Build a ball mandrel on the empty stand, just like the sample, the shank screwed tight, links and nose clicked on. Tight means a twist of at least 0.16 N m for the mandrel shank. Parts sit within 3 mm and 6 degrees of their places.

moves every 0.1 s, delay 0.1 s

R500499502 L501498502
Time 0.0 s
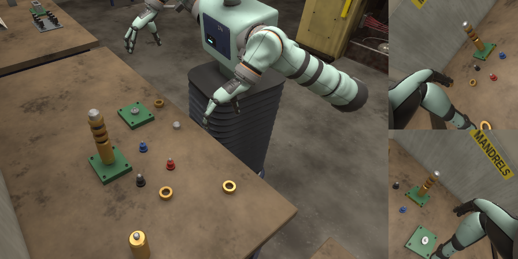C543 R466598451501600500413501450080t513490603i518589604m503589605e454550531 L523615383499600499586501551081t513510603i518411604m503411605e608605398

hold
Li501500500
R501498501 Lm501500500
Li502500500m502500500
L500498501
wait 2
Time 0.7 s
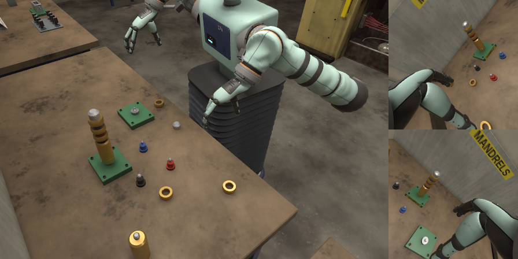C543 R466598451501600500413501450080t513490603i518589604m503589605e454550531 L523615383499600499586501551081t513510603i519411604m505411605e608605398

hold
hold
B500505500
B501517500
B502532500
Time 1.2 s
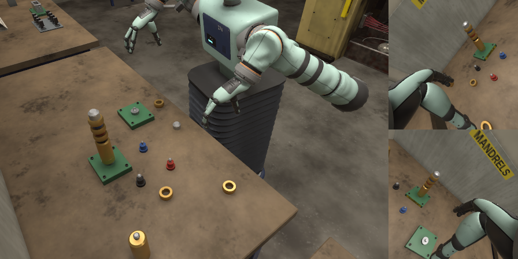C543 R466598451501600500413501450080t513490603i518589604m503589605e454550530 L523614383499600498586501551081t513510603i520411604m505411605e608605398

B502543500
B502549500
B502549500
B502542500
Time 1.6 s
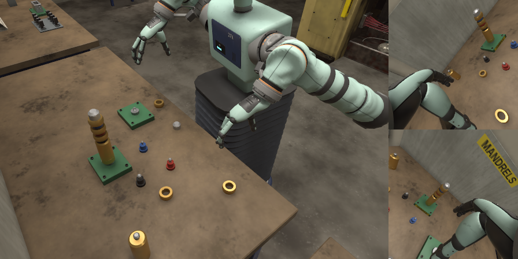C543 R474598435501600501413501450080t513490603i518589604m503589605e463550515 L532615367499600499586501551081t513510603i520411604m505411605e616606382

L498496507 B502529500
B501513500
hold
hold
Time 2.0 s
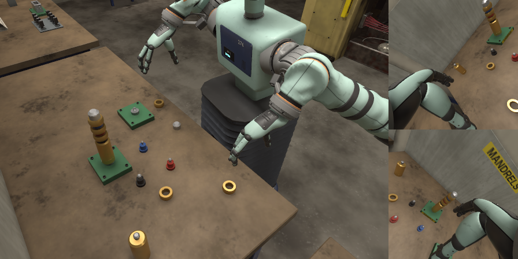C543 R480598423500600501413501450080t513490603i518589604m503589605e468550505 L538615355499600499586501551081t513510603i520411604m505411605e622604370

hold
hold
hold
hold
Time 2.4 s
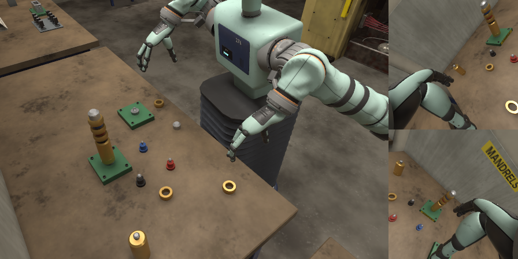C543 R480598424501600500413501450080t513490603i518589604m503589605e468550504 L538615356499600499586501551081t513510603i520411604m505411605e622605371

hold
hold
R494499513
R489501521500499500500
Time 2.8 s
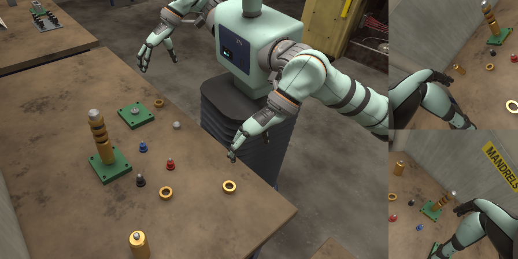C543 R480598424501600500413501450080t513490603i518589604m503589605e468550504 L537614356499600499586501551081t513510603i520411604m505411605e622605371

R484502531500498500500
R479503539500498500500
R476504545500498500500
R476503547501497500500
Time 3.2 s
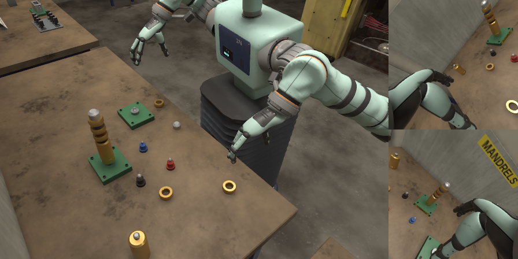C543 R471600438500600500415500448080t513490603i518589604m503589605e462551517 L537615356499600499586501551081t513510603i520411604m505411605e622605371

R476503547501496500500
R476504546501496500500
R476504545501497500500
R476503545501497500500
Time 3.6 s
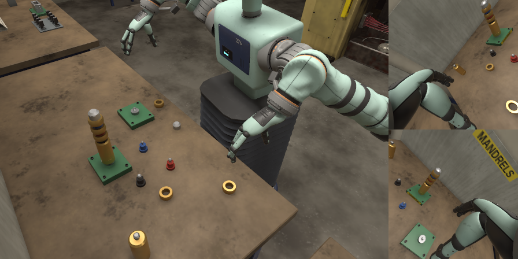C543 R460602458500600500418500443080t513490603i518589604m503589605e456555541 L537615356499600499586501551081t513510603i520411604m505411605e622605371

R476503545500497500500
R475503546500497499500
R475504547501496500500
R476504546501496500500
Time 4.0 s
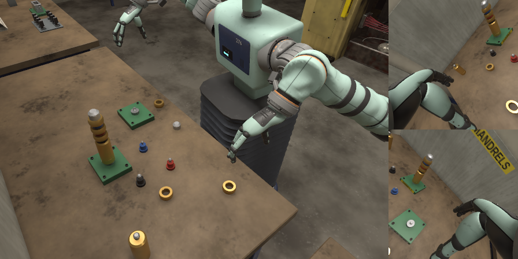C543 R449604478501600500421500439080t513490603i518589604m503589605e459563564 L537615356499600499586501551081t513510603i520411604m505411605e622605371

R476504545501497500500
R476505544500498500500
R477504542500498500500
R479502538
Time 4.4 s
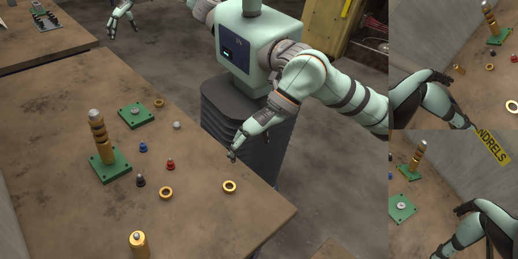C543 R438607497501600500424500435080t513490603i518589604m503589605e468571584 L537614356499600499586501551081t513510603i520411604m505411605e622605371

R484502530
R490501520501500500500 L501499500
R495500510
hold
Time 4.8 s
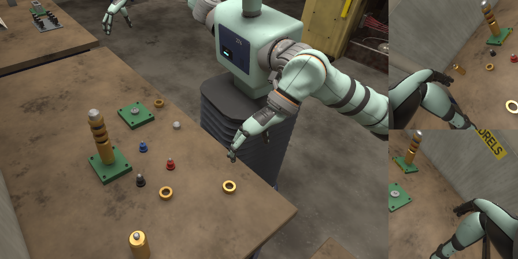C543 R431608509501600500425501434080t513490603i518589604m503589605e476575592 L537614356499600499586501551081t513510603i520411604m505411605e622605371

hold
hold
hold
hold
R502497501
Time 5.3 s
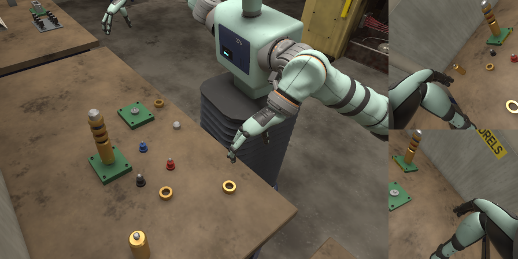C543 R431608509501600501425501434080t513490603i518589604m503589605e476575592 L537615356499600499586501551081t513510603i520411604m505411605e622605371

hold
hold
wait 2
L499500497501499501500
L495502492503498502500e494506497
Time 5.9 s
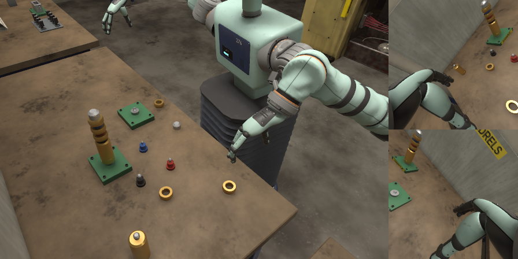C543 R431608509501600501425501434080t513490603i518589604m503589605e476575592 L537615356499600499586501551081t513510603i520411604m505411605e622605371

L491504485504496504500e490511495
L486507480506494505500e486513493
L480512476507494505500e481515491
L474516473508494505500e475518489
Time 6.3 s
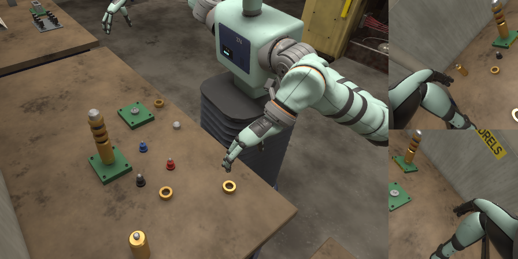C543 R431607509501600501425501434080t513490603i518589604m503589605e476574592 L533617350494600505583502556081t513510603i520411604m505411605e618609369

L468518472508493505500e469518489
L461522474507493504500e463517488
L455523477506494502500e458512488
L451524480504495501500e454509489
